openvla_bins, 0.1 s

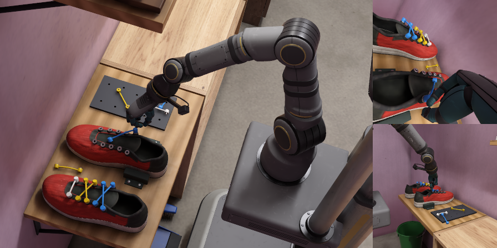R -123 2 1655, -5 52 85, -95 23 -20, 0, tips 13 25 104, 16 39 101, 5 37 63. Base. Camera 1515, 11 -54 -84

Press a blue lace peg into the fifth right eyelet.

128 128 128 128 128 128 6 128 128 128 127 134 130 128 128 128 128 128 128
